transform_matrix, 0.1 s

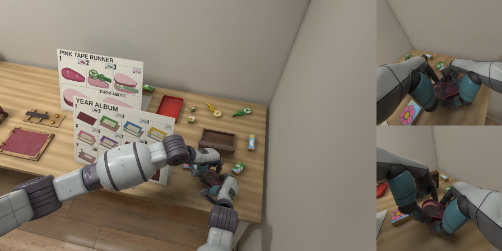R 768 -73 20, 22 60 -77, 95 -31 3, 25, tips 24 27 153, 26 88 155, 9 56 79. L 776 -52 55, -7 -25 -97, -96 29 -1, 30, tips 22 -23 153, 22 -92 154, 8 -55 79. Base. Camera 316 -235 1007, 51 33 -79, 56 -83 1
right matrix: 0.220 0.950 0.223 0.768 0.737 -0.311 0.599 -0.073 0.639 0.033 -0.769 0.020; gripper: 0.025; thumb: 0.024 0.027 0.153; index: 0.026 0.088 0.155; middle: 0.009 0.056 0.079
left matrix: -0.282 -0.957 -0.067 0.776 -0.924 0.289 -0.249 -0.052 0.258 -0.008 -0.966 0.055; gripper: 0.030; thumb: 0.022 -0.023 0.153; index: 0.022 -0.092 0.154; middle: 0.008 -0.055 0.079
base: 0.000 0.000 0.000

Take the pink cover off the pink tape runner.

right matrix: 0.219 0.950 0.224 0.768 0.738 -0.311 0.599 -0.073 0.639 0.034 -0.769 0.018; gripper: 0.026; thumb: 0.023 0.027 0.153; index: 0.028 0.088 0.155
left matrix: -0.281 -0.957 -0.067 0.776 -0.924 0.289 -0.250 -0.052 0.259 -0.008 -0.966 0.055; gripper: 0.015; thumb: 0.026 -0.062 0.142; index: 0.028 -0.055 0.144
